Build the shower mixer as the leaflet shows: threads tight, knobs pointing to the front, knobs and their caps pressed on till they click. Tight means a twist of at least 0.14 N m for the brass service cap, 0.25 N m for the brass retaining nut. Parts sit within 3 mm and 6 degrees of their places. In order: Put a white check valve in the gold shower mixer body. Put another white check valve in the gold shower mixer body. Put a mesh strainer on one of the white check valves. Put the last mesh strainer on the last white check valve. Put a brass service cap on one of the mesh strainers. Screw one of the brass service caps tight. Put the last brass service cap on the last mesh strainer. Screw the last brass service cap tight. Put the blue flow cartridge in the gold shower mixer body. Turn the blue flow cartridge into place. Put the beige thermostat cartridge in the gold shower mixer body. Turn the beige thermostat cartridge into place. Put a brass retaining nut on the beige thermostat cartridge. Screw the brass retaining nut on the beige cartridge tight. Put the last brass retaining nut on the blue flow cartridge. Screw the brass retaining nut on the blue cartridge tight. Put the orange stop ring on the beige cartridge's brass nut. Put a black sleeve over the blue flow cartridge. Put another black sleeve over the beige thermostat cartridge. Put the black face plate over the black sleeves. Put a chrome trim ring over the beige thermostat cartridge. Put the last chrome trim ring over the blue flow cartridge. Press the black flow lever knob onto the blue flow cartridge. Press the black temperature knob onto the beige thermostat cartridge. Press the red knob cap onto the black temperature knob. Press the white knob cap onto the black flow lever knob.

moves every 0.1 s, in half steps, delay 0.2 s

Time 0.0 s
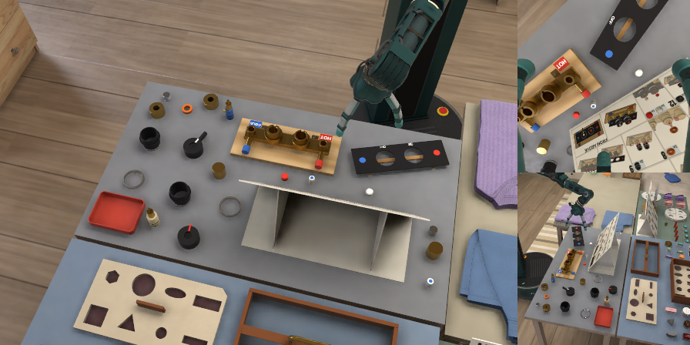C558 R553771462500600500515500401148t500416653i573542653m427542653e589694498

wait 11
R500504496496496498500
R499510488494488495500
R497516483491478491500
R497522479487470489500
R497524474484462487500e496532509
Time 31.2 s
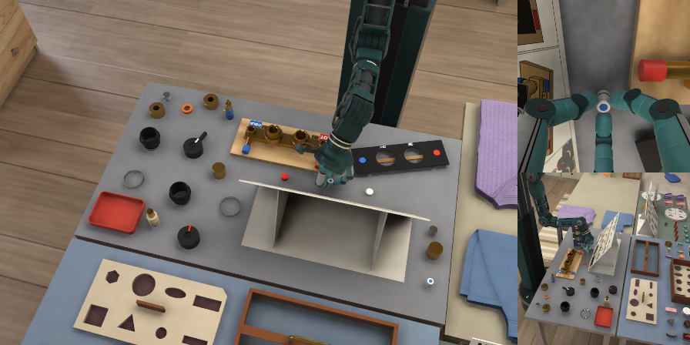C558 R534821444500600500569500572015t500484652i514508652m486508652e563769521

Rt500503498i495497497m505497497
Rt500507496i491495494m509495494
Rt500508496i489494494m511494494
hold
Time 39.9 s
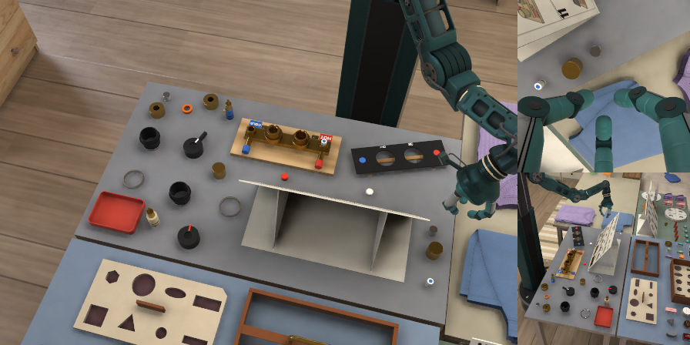C558 R607788405500600500595500530026t500479652i518511652m482511652e595737469

R496476473500480500500
R494466463500472500500
R494460454500466500500
R492460453500462500500
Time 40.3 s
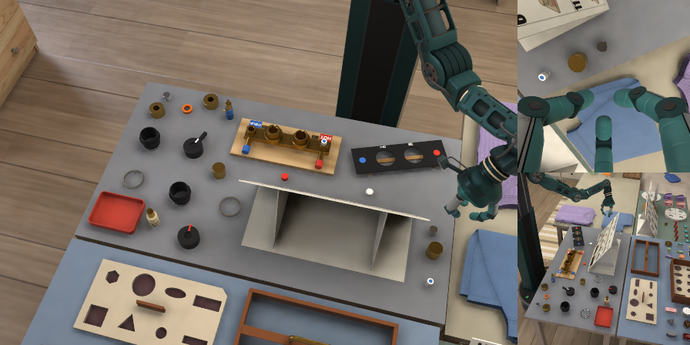C558 R606784401500600500592500539026t500479652i518511652m482511652e594736467

R488464452500462500500
R484468452498462499500
R479472452498462499500
R477476453498462499500
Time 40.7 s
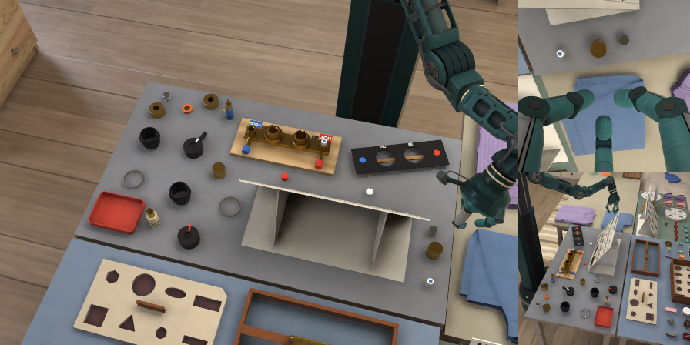C558 R604776391500600501578500562026t500479652i518511652m482511652e593730462

R475480452498464499500
R473484455500464500500
R474486458500464500500
R476486459498466499500
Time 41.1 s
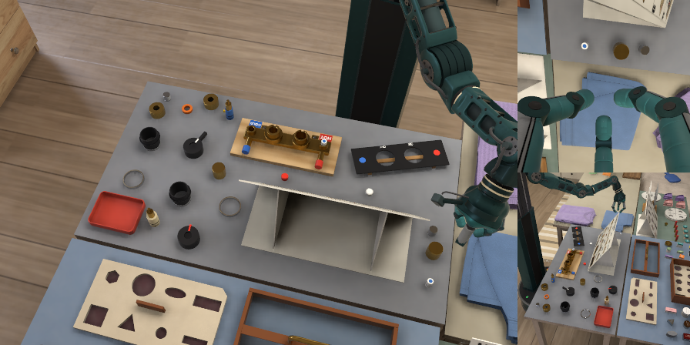C558 R600772381500600500559500581026t500479652i518511652m482511652e590725458

R481490470498476499500
R489494481498486499500
R496498491498492499500
hold
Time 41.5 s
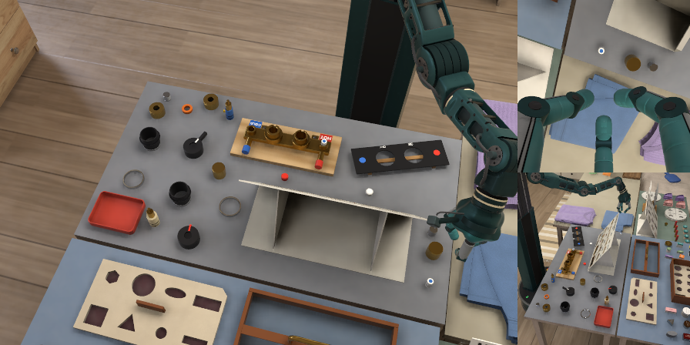C558 R595770374500600501541499591026t500479652i518511652m482511652e585719453

R500500500500500500500
hold
hold
hold
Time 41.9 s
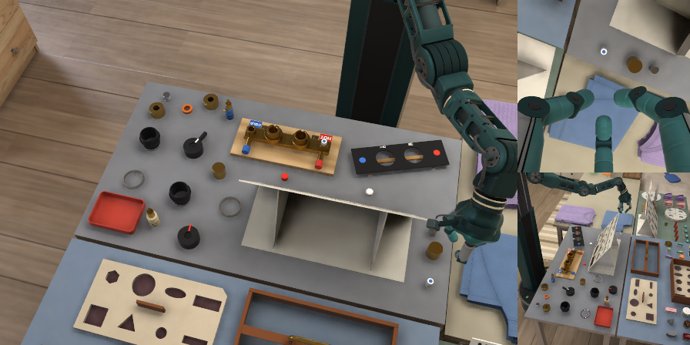C558 R595769373500600500539500592026t500479652i518511652m482511652e585718453

R499506502e499510502
R499518502e500520500
R499530502e500532500
R500540500e500538500
R500550500e500542500
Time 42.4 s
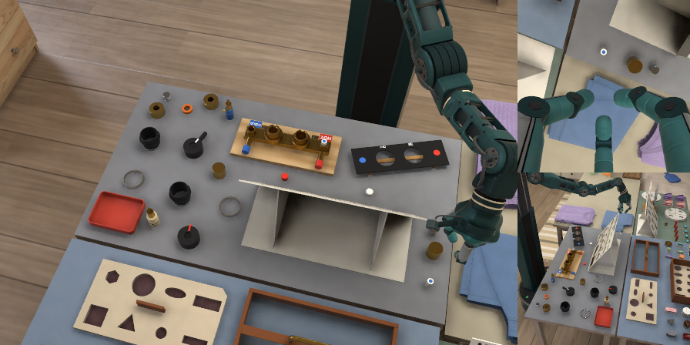C558 R595771373500600500539500592026t500479652i518511652m482511652e585720453

R500552500e500542500
R500546500e500542500
R500540500e500542500
R500538500e500540500
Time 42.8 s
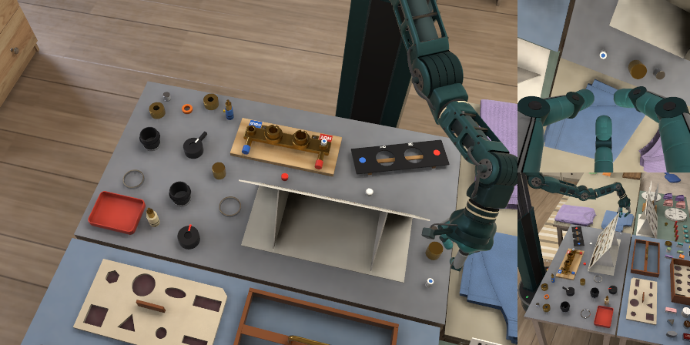C558 R595781373500600500539500592026t500479652i518511652m482511652e585728453

R500536500e500538500
R500536500e500538500
R500538500e500540500
R500540500e500540500
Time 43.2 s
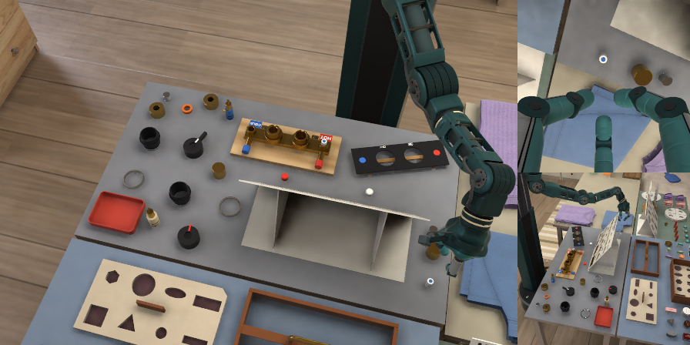C558 R595789373500600500539500592026t500479652i518511652m482511652e585737453

R500540500e500540500
R498540499e500540500
R498540499e500540500
R500540500e500540500
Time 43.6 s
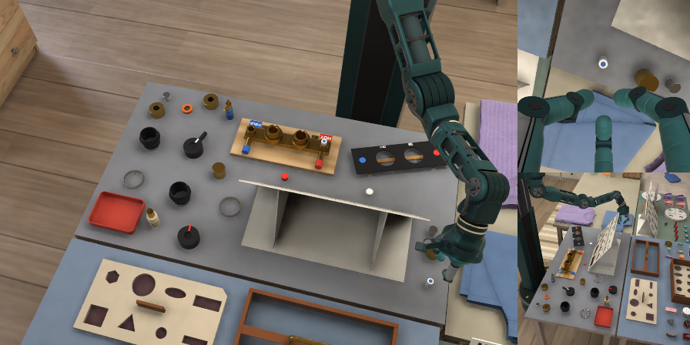C558 R595797373500600500539500592026t500479652i518511652m482511652e585745453

R500538500e500540500
R500540500e500542500
R500536500e500542500
R500528500e501540498
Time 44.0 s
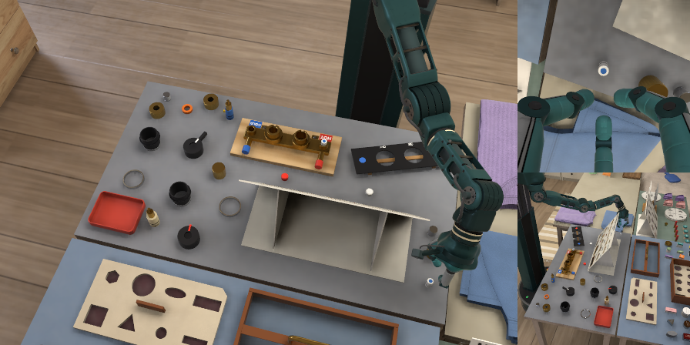C558 R595806373500600500539500592026t500479652i518511652m482511652e585753453

R500514500e501524498
R500506500
hold
hold
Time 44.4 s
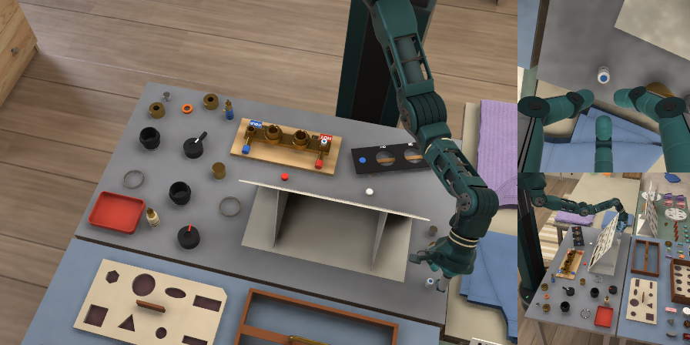C558 R595812373500600500539500592026t500479652i518511652m482511652e585761453

hold
R496504500
R491508500
R485512499
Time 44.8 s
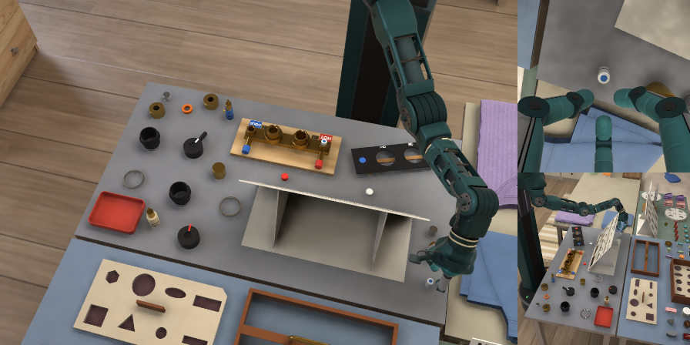C558 R595812373500600500539500592026t500479652i518511652m482511652e585760453

R482514500
R482520500
R485524499
R489528499
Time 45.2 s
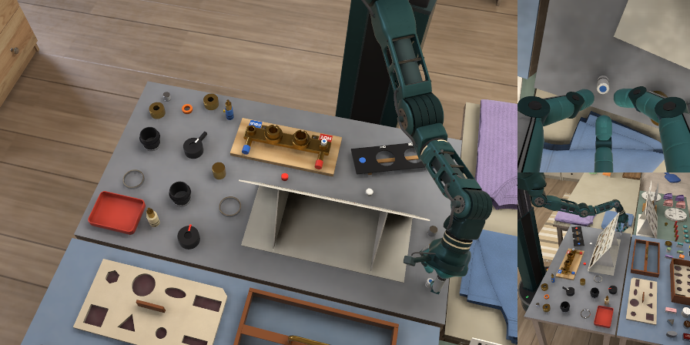C558 R592814373500600500539500592026t500479652i518511652m482511652e583762453

R496528498
R500522500
R502512501
R502506501
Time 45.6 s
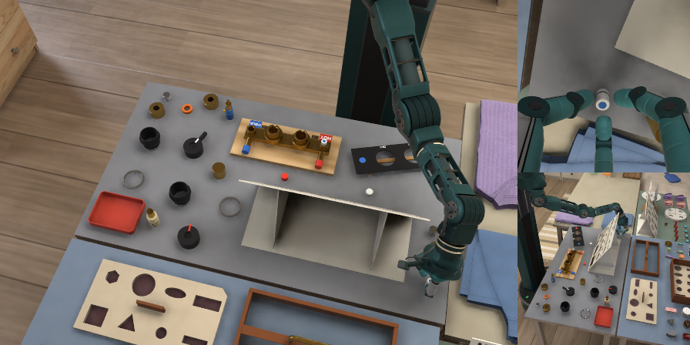C558 R590820372500600500539500592026t500479652i518511652m482511652e582763453

hold
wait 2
R498500499
R499500497t500502500i498499500m502499500
Rt500504500i496498500m503498500
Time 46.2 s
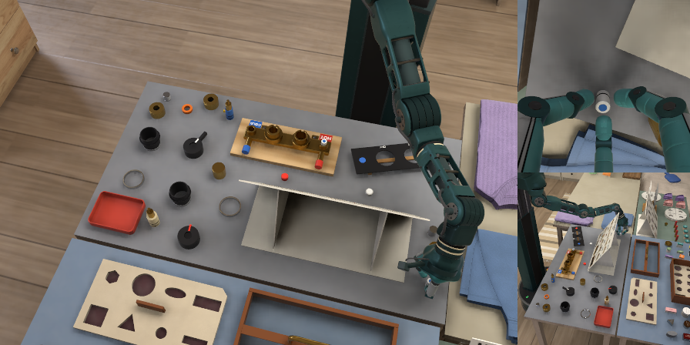C558 R590821373500600500539500592026t500479652i518511652m482511652e582763453

hold
Rt500504500i496498500m504498500
Rt500504500i496498500m504498500
Ri496498500
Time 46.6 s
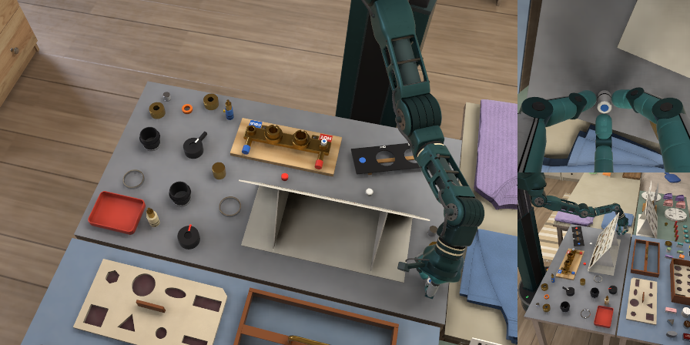C558 R590821372500600500539500592020t500482652i516509652m484509652e582762453

Rt500504500i496498500m504498500
Rt500500499i499499500m501499500
Rt500503498i495497497m505497497
Rt500506496i491495494m509495494
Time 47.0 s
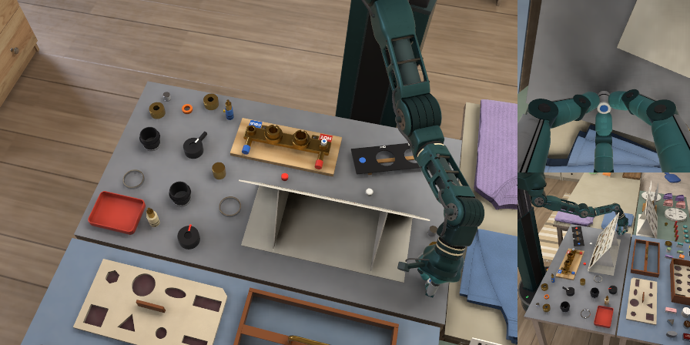C558 R590821372500600500539500592013t500486652i513507653m487508653e582762453

Rt500508497i489494494m510494494
hold
hold
R500496500
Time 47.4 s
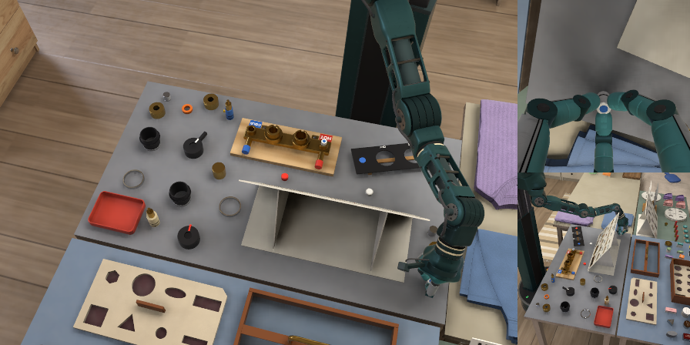C558 R590821372500600500539500592011t500487651i512507652m488507651e582762453

R500490500
R506484501
R513482502
R518482504
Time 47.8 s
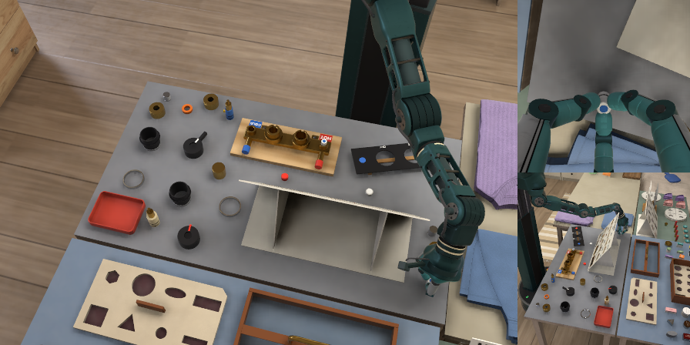C558 R590820372500600500539500592011t500487652i512507652m488507651e582762453

R521484504
R519488503
R513490502
R506494501
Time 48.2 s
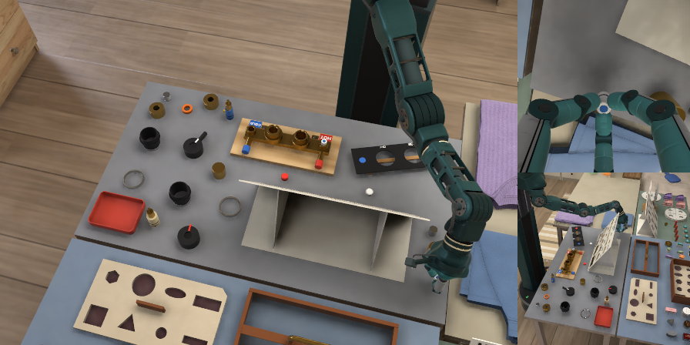C558 R594816373500600500539500592011t500487652i512507652m488507651e584762453

hold
hold
hold
R500494500
R500482500e500484500
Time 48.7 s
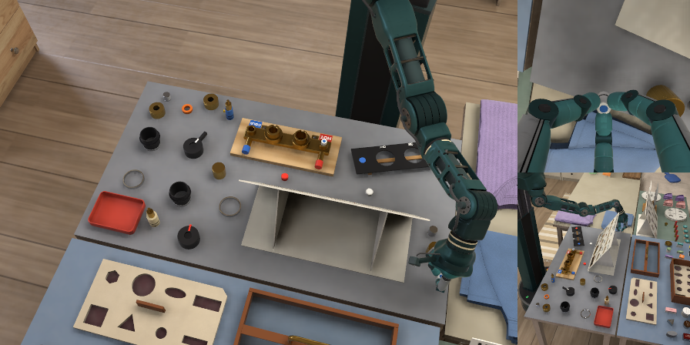C558 R595815373500600500539500592011t500487652i512507652m488507651e585761453

R500470500e500468500
R500458500e500458500
R499450502e500458500
R500448500e500456500
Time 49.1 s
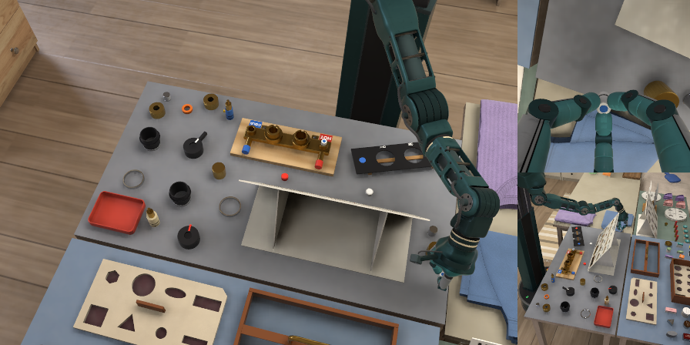C558 R596811373500600500539500592011t500487652i512507652m488507651e585758453

R500454500e500456500
R500458500e500458500
R498458499e500460500
R498460499e500462500
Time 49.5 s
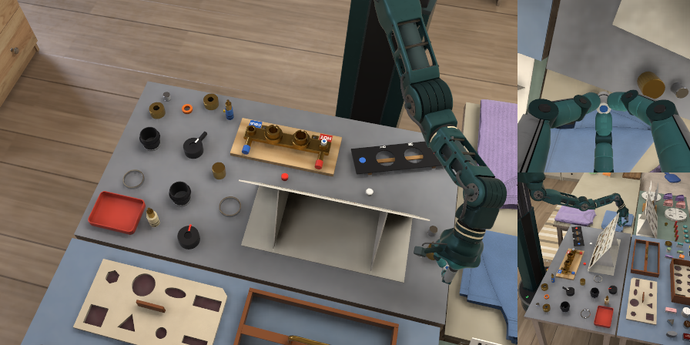C558 R596801373500600500539500592011t500487652i512507652m488507651e585749453

R500464500e500464500
R500466500e502464501
R499466502t500507496i491494494m508494495e499464502
R499458502e500460500
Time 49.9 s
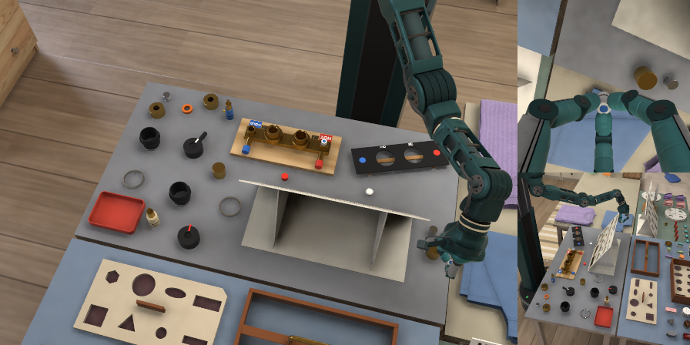C558 R595793373501600500539500592011t500487652i512507652m488507651e585741453

R500456500e500458500
R500460500e500458500
R500460500e500458500
R500458500i491494495m508494496e500458500
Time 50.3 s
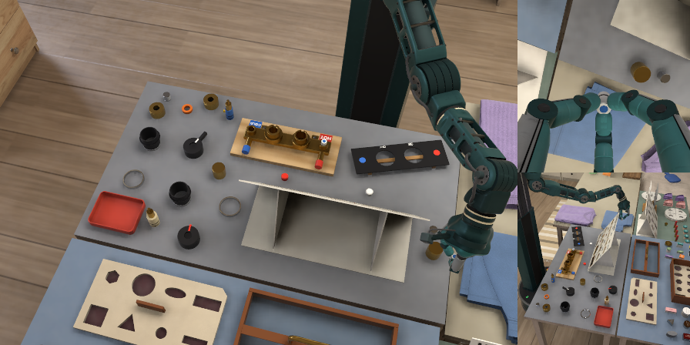C558 R595784373500600500539500592011t500487651i512507651m488507651e585733453

R500458500e500458500
R500462500e500458500
R500472500e500460500
R500484500e500474500
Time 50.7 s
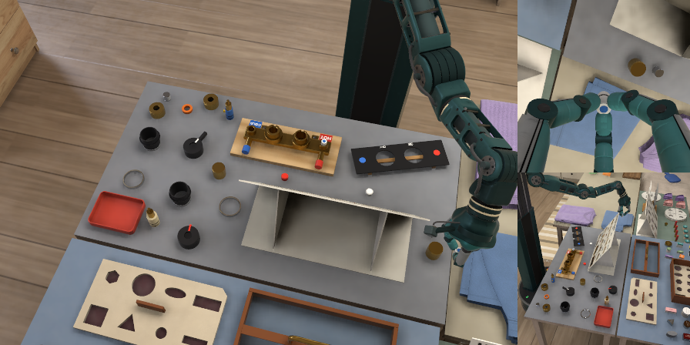C558 R595776373500600500539500592011t500487651i512507652m488507652e585724453

Ri491494495m508494495
Ri491494495m508494495
Ri491494495m508494495
Ri491493495m508494496
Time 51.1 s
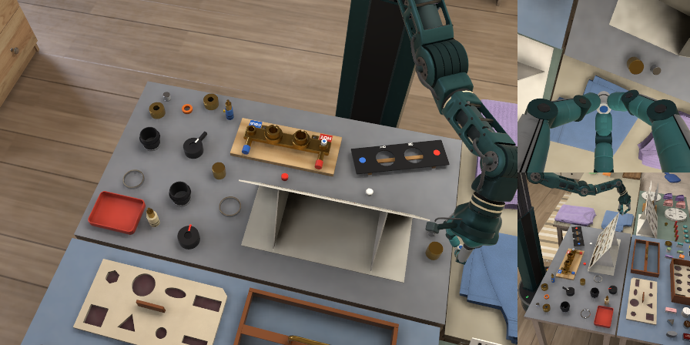C558 R595773373500600500539500592011t500487651i512507652m488507652e585718453

Ri491493495m508494496
R501500507i491493495m508494496
R505502521500504500500i491493495m508494495
R513508545500506500500i491493495m508494495
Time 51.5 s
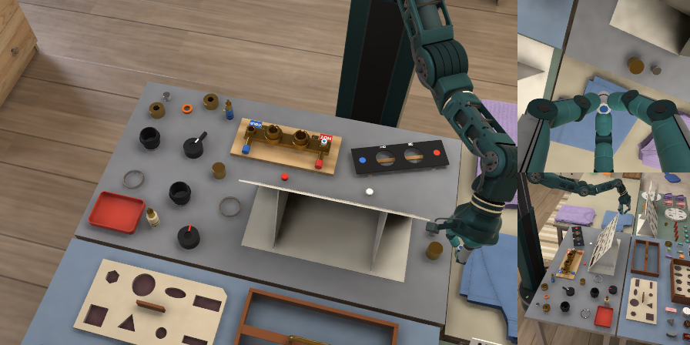C558 R595773373500600500539500592011t500487651i512507652m488507652e585719453

R522510572500510500500i491493495m508494495
R525514593500512500500i491493495m508494496
R519516601502514501500t500507497i491493495m508494496
R505522601502514501500i491493495m508494496
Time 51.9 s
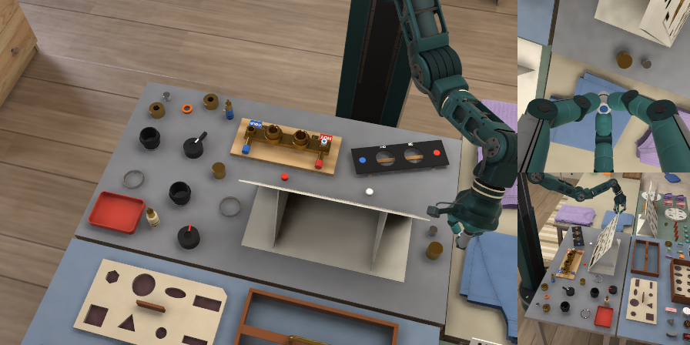C558 R599774384501600499544500590011t500487651i512507652m488507652e586730460

R487526598502516501500i491493495m508493495
R468530596503516499500i491493495m508493495
R456532592503516499500i491493495m508493495
R445534589502518501500i491493494m508493495
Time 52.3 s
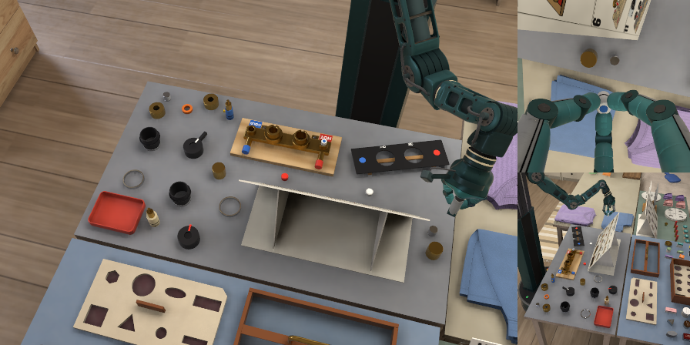C558 R598779404500600499553501585011t500487651i511507652m488507652e586747474

R438536588502518501500i491493494m508493495
R435536586502518501500i491493494m508493495
R433534581502518501500i492493495m508493495
R429530574504518502500i492493495m508493495
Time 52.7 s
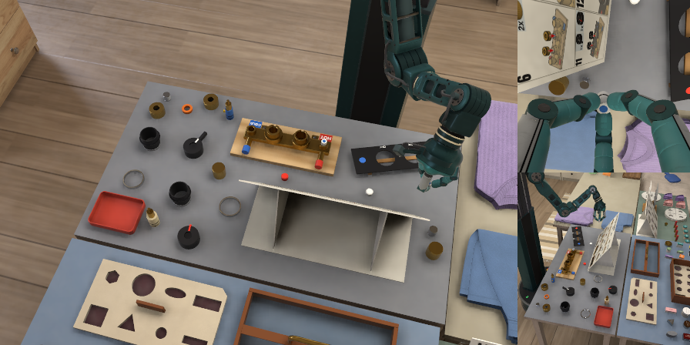C558 R587786423501600499563501578010t500487651i511507652m488507652e579759489

R423526569502520501500i492493495m508493495
R415520563502522501500i492493495m508493495
R409512557502522501500i492493495m508493495
R405510555502522501500i492493495m508493495
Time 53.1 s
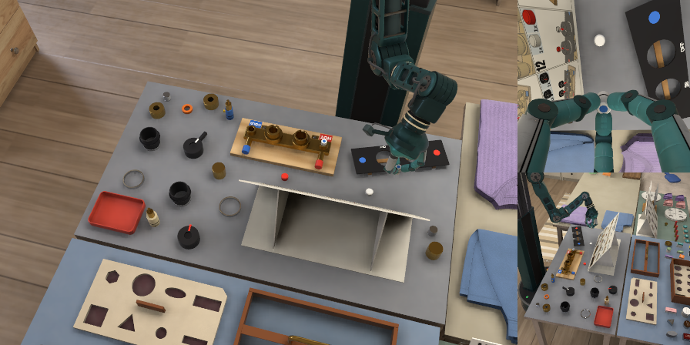C558 R571792438501600499573500568010t500487651i511507652m488507652e571766504

R405512555502522501500i492493495m508493495
R405514555502522501500i492493495m508493495
R407512552500522500500i492493495m508493495
R409512553499522502500i492493495m508493495
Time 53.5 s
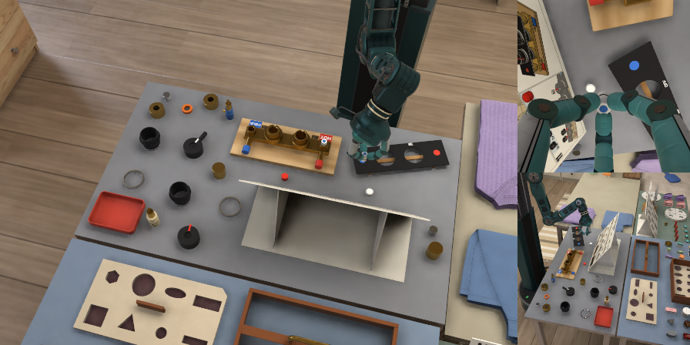C558 R552794449501600500583499556010t500487651i511507652m488507652e565769516

R407514552501522503500i492493495m508493495
R407516552501524503500i492493495m508493495
R405516551501526503500i492493495m508493495
R404514548501528503500i492493495m508493495
